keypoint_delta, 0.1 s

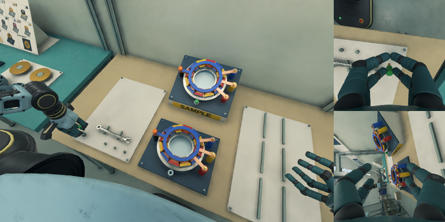R 384 462 112, -54 26 80, 15 97 -22, 69, tips 19 -43 131, 19 43 131, -19 42 131, -19 -42 131. L -361 565 280, -1 100 0, -96 -1 27, 0, tips 19 9 129, 19 -6 128, -19 -13 130, -19 14 130. Base. Camera 1528, 0 83 55, 100 0 0

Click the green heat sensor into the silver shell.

R500500500500496501501504499t500500500r500500500 L536493504500500500500500500t500500500i500500500m500507497r500492497 B500500500
